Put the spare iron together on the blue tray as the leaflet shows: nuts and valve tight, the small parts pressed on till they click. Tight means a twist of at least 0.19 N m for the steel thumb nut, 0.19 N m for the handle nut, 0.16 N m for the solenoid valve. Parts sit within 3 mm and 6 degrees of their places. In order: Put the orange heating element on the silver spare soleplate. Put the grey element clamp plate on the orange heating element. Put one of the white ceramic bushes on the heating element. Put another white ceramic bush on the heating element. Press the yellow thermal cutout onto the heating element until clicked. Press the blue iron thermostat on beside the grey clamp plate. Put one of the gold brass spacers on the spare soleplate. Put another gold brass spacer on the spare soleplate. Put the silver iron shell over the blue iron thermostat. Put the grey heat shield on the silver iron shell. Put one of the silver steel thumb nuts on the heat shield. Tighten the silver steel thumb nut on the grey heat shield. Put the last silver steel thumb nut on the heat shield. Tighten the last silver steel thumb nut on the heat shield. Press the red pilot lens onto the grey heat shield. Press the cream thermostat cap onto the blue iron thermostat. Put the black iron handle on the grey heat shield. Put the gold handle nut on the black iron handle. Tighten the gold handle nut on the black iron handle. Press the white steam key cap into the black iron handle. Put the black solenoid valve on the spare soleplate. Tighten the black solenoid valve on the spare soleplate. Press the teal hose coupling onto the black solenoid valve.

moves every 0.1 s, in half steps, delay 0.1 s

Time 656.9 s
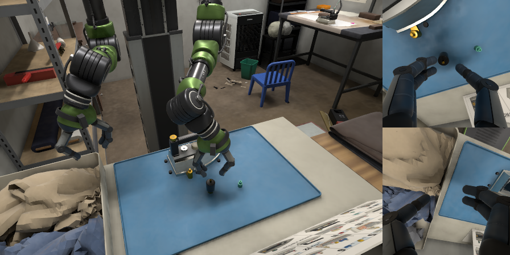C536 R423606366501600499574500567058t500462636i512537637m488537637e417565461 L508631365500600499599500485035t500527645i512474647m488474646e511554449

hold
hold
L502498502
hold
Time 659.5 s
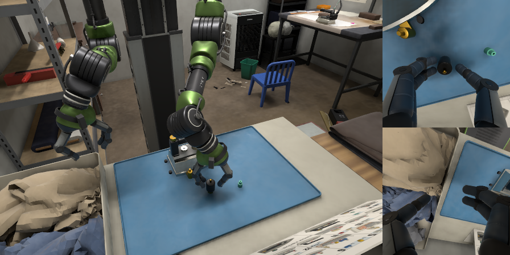C536 R423606366501600499574500567058t500462636i512537637m488537637e417565461 L509643365499600499599500485035t500527645i512474647m488474646e510551445

L502502504
hold
hold
hold
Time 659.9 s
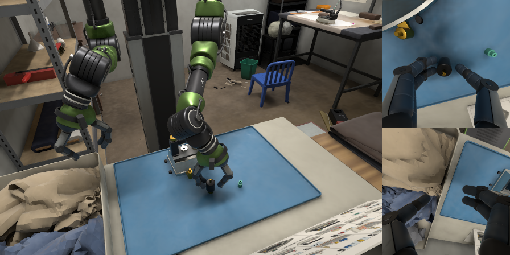C536 R423606366501600499574500567058t500462636i512537637m488537637e417565461 L509643365499600499599500485035t500527645i512474647m488474646e510552445

Lt500496500i500504500m500504500
Lt500489500i500510500m500511500
Lt500497499i500503499m500502500
Lt500494498i500505499m500504499
Lt500490496i500508497m500508497
hold
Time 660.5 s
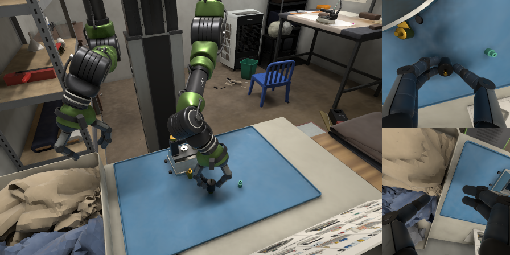C536 R423606366501600499574500567058t500462636i512537637m488537637e417565461 L509643365499600499599500485023t500520644i512481646m488479646e510552445

Lt500493498i500506498m500507498
Lt500495499i500504499m500506499
hold
hold
